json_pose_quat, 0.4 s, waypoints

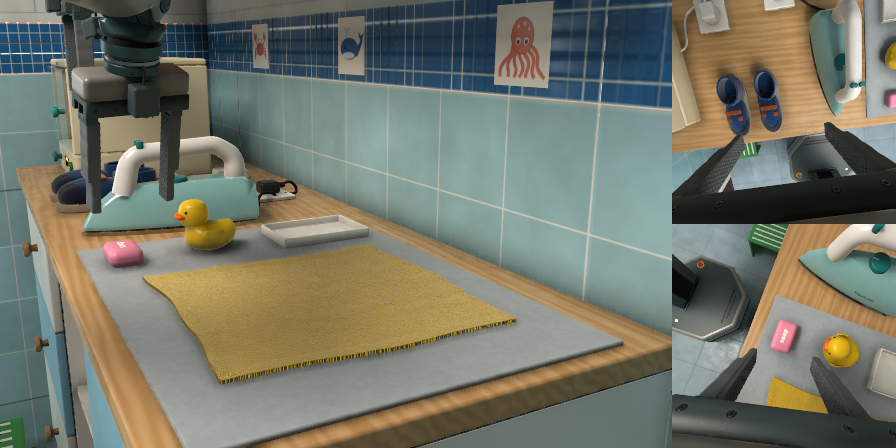R 589 -165 101, -3 27 -96, 98 19 3, 86. L 593 231 222, 0 0 -100, 0 -100 0, 128. Camera 420 -1082 287, 44 86 -25, 89 -45 -1
{"right": {"position": [0.589, -0.165, 0.101], "rotation": [0.098, -0.628, -0.766, -0.098], "gripper": 0.086}, "left": {"position": [0.593, 0.231, 0.222], "rotation": [0.001, -1.000, 0.000, 0.001], "gripper": 0.128}}

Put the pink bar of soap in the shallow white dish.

{"right": {"position": [0.592, -0.124, 0.085], "rotation": [0.111, -0.703, -0.693, -0.112]}}
